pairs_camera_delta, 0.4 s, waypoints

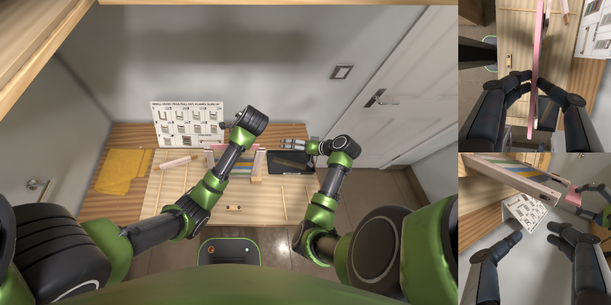R 249 -33 824, -88 -11 46, -45 -12 -89, 39, tips 0 -29 145, 12 28 146, -12 27 146. L 23 -31 772, -21 54 82, 1 -83 55, 3, tips 0 10 145, 12 -11 146, -12 -10 146. Base. Head 0 60. Camera 1042, 0 -49 -87

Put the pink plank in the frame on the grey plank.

R: position x=+0 y=+0 z=+0 grip=+1 thumb thumb_x=+0 thumb_y=+0 thumb_z=+1 index index_x=+0 index_y=+0 index_z=+0 middle middle_x=+0 middle_y=+0 middle_z=+0 | L: position x=+2 y=+19 z=+37 rotation rx=-1.3 ry=+0.1 rz=+0.0 grip=-3 thumb thumb_x=+0 thumb_y=-8 thumb_z=-3 index index_x=+0 index_y=+7 index_z=-3 middle middle_x=+0 middle_y=+7 middle_z=-3 | base forward=+0 left=+0 turn_left=+0.0 | head pan=+0.1 tilt=+0.0
